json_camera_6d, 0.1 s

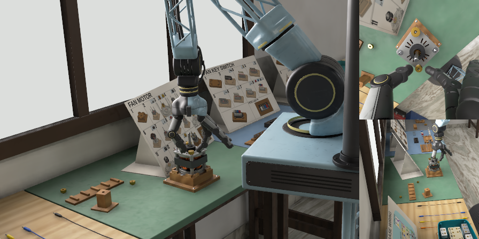R 38 88 1737, 5 96 28, 100 -3 -6, 29, tips 0 -27 176, 30 121 160, 0 25 178, -30 124 157. Base. Camera 1524, -6 -96 -29
{"arm": {"position": [0.038, 0.088, 1.737], "rotation": [0.053, -0.287, 0.957, 0.997, -0.030, -0.065], "gripper": 0.029, "thumb": [0.000, -0.027, 0.176], "index": [0.030, 0.121, 0.160], "middle": [0.000, 0.025, 0.178], "ring": [-0.030, 0.124, 0.157]}, "base": [0.000, 0.000, 0.000]}

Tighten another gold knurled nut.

{"arm": {"position": [0.038, 0.088, 1.736], "rotation": [-0.283, -0.258, 0.924, 0.958, -0.124, 0.258], "gripper": 0.030, "thumb": [0.000, -0.028, 0.176], "index": [0.030, 0.125, 0.157], "middle": [0.000, 0.025, 0.178], "ring": [-0.030, 0.124, 0.157]}, "base": [0.000, 0.000, 0.000]}
